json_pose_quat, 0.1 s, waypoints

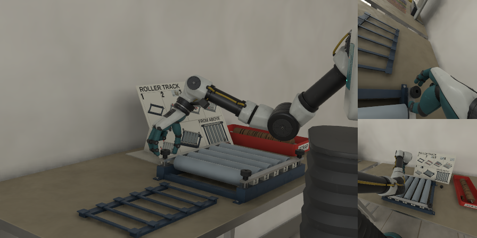R 583 -299 91, 0 -1 -100, 81 59 0, 47, tips 15 16 124, 24 78 125, 7 78 125, -10 41 66, -21 39 59. Base. Camera 219 1360 532, 19 -96 -19, -98 -20 5
{"arm": {"position": [0.583, -0.299, 0.091], "rotation": [0.002, 0.453, 0.892, -0.003], "gripper": 0.047, "thumb": [0.015, 0.016, 0.124], "index": [0.024, 0.078, 0.125], "middle": [0.007, 0.078, 0.125], "ring": [-0.010, 0.041, 0.066], "little": [-0.021, 0.039, 0.059]}, "base": [0.000, 0.000, 0.000]}

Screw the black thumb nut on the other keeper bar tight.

{"arm": {"position": [0.582, -0.299, 0.092], "rotation": [0.000, 0.216, 0.976, 0.001], "gripper": 0.048, "thumb": [0.015, 0.015, 0.124], "ring": [-0.010, 0.041, 0.065], "little": [-0.021, 0.040, 0.059]}}
